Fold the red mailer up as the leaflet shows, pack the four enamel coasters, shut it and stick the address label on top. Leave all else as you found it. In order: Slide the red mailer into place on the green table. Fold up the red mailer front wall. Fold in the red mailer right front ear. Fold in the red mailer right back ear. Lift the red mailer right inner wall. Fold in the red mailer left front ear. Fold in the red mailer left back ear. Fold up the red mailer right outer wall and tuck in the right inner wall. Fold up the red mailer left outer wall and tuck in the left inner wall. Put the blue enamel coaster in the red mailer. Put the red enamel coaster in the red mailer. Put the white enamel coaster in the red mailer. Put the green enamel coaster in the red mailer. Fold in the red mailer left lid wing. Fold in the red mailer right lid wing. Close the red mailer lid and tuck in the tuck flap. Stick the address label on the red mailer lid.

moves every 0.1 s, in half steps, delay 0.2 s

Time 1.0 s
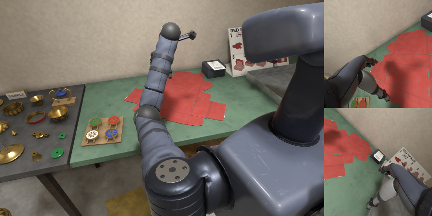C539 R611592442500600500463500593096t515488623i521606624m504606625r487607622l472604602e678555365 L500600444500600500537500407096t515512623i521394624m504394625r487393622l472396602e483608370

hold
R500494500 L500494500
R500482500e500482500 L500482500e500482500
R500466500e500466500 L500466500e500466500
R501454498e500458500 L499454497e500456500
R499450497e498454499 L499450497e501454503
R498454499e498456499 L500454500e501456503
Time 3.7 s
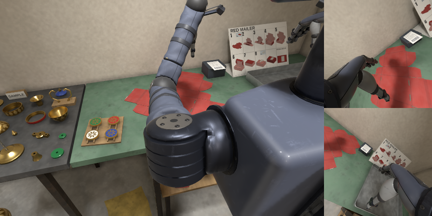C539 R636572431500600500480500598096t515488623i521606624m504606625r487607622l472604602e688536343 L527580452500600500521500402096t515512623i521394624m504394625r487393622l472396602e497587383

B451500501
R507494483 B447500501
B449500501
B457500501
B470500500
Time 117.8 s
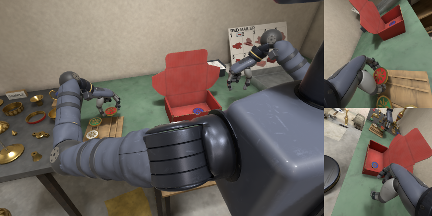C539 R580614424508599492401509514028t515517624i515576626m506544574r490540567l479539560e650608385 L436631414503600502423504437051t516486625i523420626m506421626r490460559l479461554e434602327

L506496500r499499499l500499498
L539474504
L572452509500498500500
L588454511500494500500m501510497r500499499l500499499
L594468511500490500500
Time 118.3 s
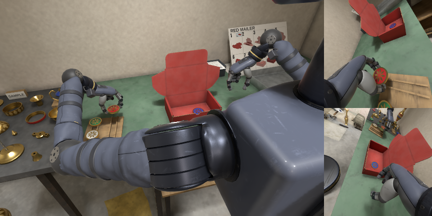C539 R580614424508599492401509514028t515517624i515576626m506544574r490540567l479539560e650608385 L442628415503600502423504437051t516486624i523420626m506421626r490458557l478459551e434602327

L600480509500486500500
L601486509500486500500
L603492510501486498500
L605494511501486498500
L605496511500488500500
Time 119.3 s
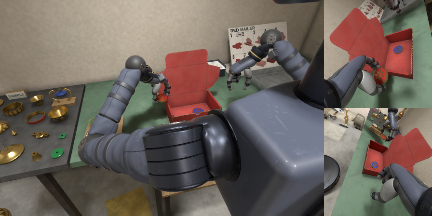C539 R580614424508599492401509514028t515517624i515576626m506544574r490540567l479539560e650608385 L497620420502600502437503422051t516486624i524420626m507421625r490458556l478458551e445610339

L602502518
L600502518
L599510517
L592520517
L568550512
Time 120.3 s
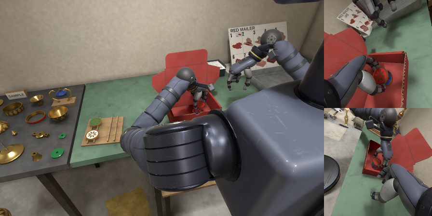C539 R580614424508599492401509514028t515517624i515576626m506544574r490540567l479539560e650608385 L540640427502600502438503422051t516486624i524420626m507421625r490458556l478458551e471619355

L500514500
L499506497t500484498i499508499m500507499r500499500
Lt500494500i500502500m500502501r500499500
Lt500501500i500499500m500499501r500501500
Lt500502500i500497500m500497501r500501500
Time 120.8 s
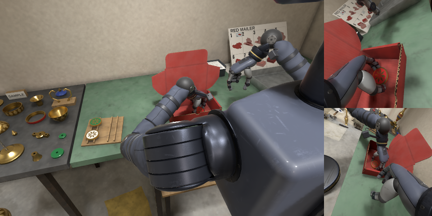C539 R580614424508599492401509514028t515517624i515576626m506544574r490540567l479539560e650608385 L540647427502600503438504422051t515487624i524420626m507421625r490458556l478458551e472623351

Lt500502500i500496500m500496501
Lt500503500i500495500m500494501
Lt500507500i500494500m500489501r500500503l500502504
Lt500505500m500488501r500501504l500501503
Lm500491500r500501507l501502506
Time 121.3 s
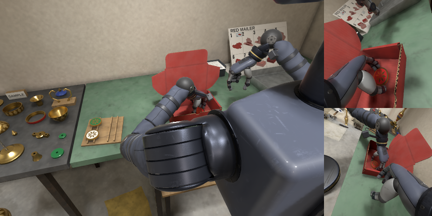C539 R580614424508599492401509514028t515517624i515576626m506544574r490540567l479539560e650608385 L539647427502600504438504422057t515490624i524416626m506420625r490458556l478458551e472623351

Lm500499500l500500503
L500490500m500502500r500501504l500500503
L500450500t500499500m500503500r500500502l500500502
L500408500r500500502
L491394496r500500502l501501502
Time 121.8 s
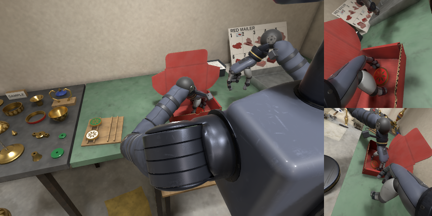C539 R580614424508599492401509514028t515517624i515576626m506544574r490540567l479539560e650608385 L539646427502600502438503422069t515495624i524412626m507410626r490460564l478460557e472623351

L474402494l501501502
L443430491
L413460486
L399482484
L395494483
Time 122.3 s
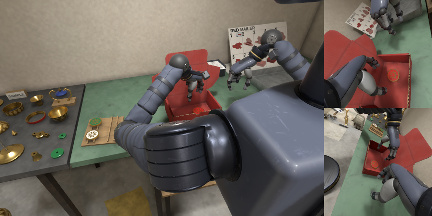C539 R580614424508599492401509514028t515517624i515576626m506544574r490540567l479539560e650608385 L530622426502600503438503422068t515495624i524412626m507412625r490460566l479461560e467613357

L397498479
L395498477
L394496476500502500500
L395496477
L397496473498504499500
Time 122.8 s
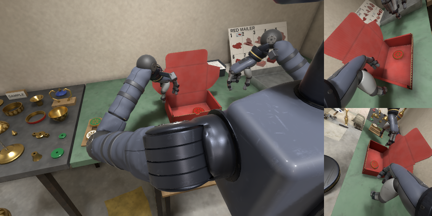C539 R580614424508599492401509514028t515517624i515576626m506544574r490540567l479539560e650608385 L504620421502600503438503422068t515495624i524412626m507412625r490460566l479461560e449611344

L399498467498506499500
L400498465500506500500
L402500464499506502500
L403504462499508502500
L403506458500508500500t500503500i500497500m500497500
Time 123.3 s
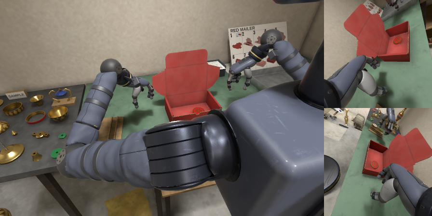C539 R580614424508599492401509514028t515517624i515576626m506544574r490540567l479539560e650608385 L472619412503600503434504425068t515495624i524412626m507412625r490460566l479461560e436606327

L404504460500508500500
L403504462498508499500
L399502463498508499500
L397502462499510502500
L400502459499510502500
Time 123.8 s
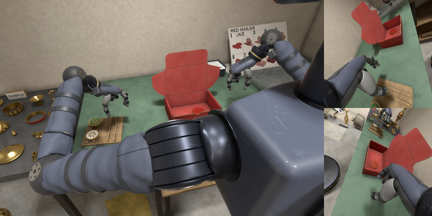C539 R580614424508599492401509514028t515517624i515576626m506544574r490540567l479539560e650608385 L448620403503600503429504430073t515497625i524409626m507409625r490460566l479461560e429600313

L407508457499508502500
L421532465499506502500
L438552476498506499500
L466538489
hold
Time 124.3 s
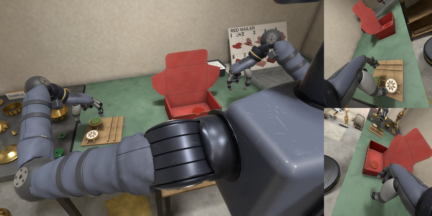C539 R580614424508599492401509514028t515517624i515576626m506544574r490540567l479539560e650608385 L420625392503600503423504436073t515497625i524409626m507409625r490460566l479461560e427595308

hold
hold
hold
hold
L500530500
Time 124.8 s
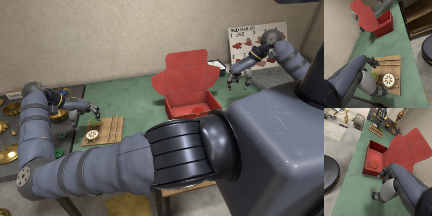C539 R580614424508599492401509514028t515517624i515576626m506544574r490540567l479539560e650608385 L417628391503600502422504437073t515497625i524409626m507409625r490460566l479461560e427596308

L501558498
L502568501
L501564503
L502548501
L501530498
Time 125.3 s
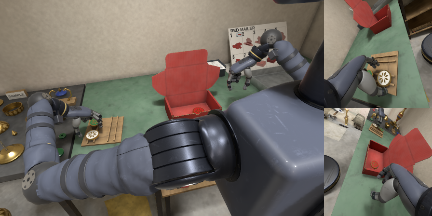C539 R580614424508599492401509514028t515517624i515576626m506544574r490540567l479539560e650608385 L417640391503600502423504437073t515497625i524409626m507409625r490460566l479461560e428600308

L501514498
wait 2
Lt500496500i500502500m500504500
Lt500495500i500503500m500505500
Lm500505500
Lt500496500i500503500m500505500
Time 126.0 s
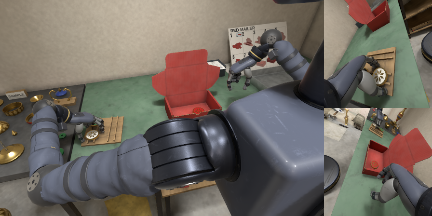C539 R580614424508599492401509514028t515517624i515576626m506544574r490540567l479539560e650608385 L417646391503600502422504437073t515497625i524409626m507409625r490460566l479461560e430603308

Lt500496500i500503500m500505500
Lt500496500i500503500m500505500
Lt500496500i500503500m500505500
Lt500496500i500504500m500505500
Lt500496500m500501500
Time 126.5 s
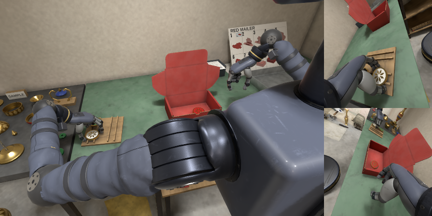C539 R580614424508599492401509514028t515517624i515576626m506544574r490540567l479539560e650608385 L417646391503600502422504437059t515490625i524414626m506418626r490460566l479461560e430603308

Lt500501500i500504500
L500498500i500504500
L500486500i500504500
L500468500i500505500e491482495
L500438500t500498500i500501500
L500420500t500490499i500504499m500505499r500500499l500500499
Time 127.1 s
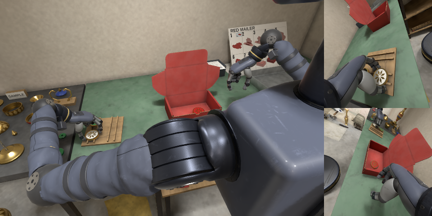C539 R580614424508599492401509514028t515517624i515576626m506544574r490540567l479539560e650608385 L417644391503600502423504437055t515490625i524421626m506419626r490460566l479461560e430602308

L500444500t501482498i499507499m500509498r500500497l500500497
Lt500495500i500506500m500505500r499500500l500500501
L500500500500500500500t499497500i500504500m500504500r500500501l500500501
Lt499499501i501504500m500503501
Lt499497500i500505500m500504500
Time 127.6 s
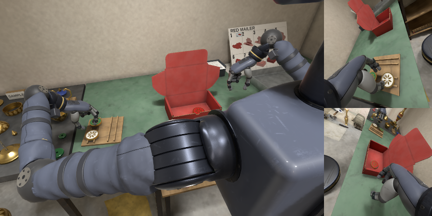C539 R580614424508599492401509514028t515517624i515576626m506544574r490540567l479539560e650608385 L417631391503600502422504437036t516478624i523428625m506426625r490460565l479461559e427597308

Lt500497500m500504500
Lt500496500i500504500m500505500
Li500505500
Lt500496500i500505500m500504500
Lt500508500i500489500m500491500
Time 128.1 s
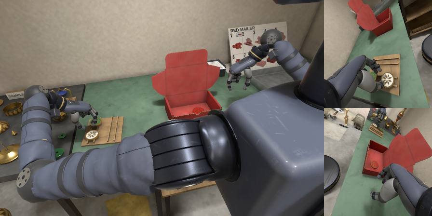C539 R580614424508599492401509514028t515517624i515576626m506544574r490540567l479539560e650608385 L417632391503600502422503437027t515475624i524434625m506432625r490460566l479461560e427597308

Lt500517500i500479500m500482500
Lt500524500i500473500m500476500
Lm500483500
hold
hold
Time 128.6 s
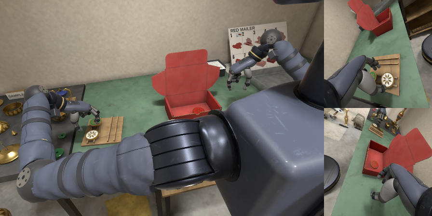C539 R580614424508599492401509514028t515517624i515576626m506544574r490540567l479539560e650608385 L417632391503600502422504437063t515492625i524414626m506414625r490460566l479461560e427597308

hold
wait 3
L500514500
L498530499
L499536497
L499534497
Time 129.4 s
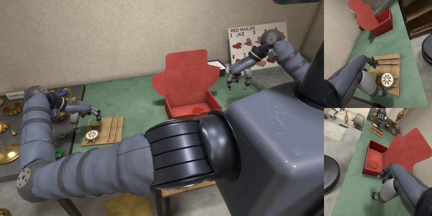C539 R580614424508599492401509514028t515517624i515576626m506544574r490540567l479539560e650608385 L417633391503600502422504437074t515498624i524409626m507409625r490460566l479461560e427597308

L501534498
L500534500
L500530500
L500524500
L500514500
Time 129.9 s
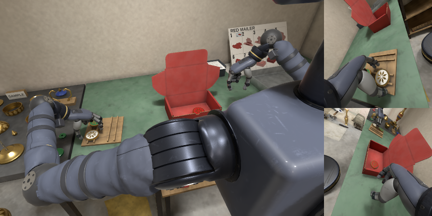C539 R580614424508599492401509514028t515517624i515576626m506544574r490540567l479539560e650608385 L417643391503600502422504437074t515498624i524409626m507409625r490460566l479461560e429601307

hold
hold
Lt500495500i500504500m500504500
Lt500494500m500505500
Lt500494500i500504500m500505500
Lt500495500i500504500m500505500
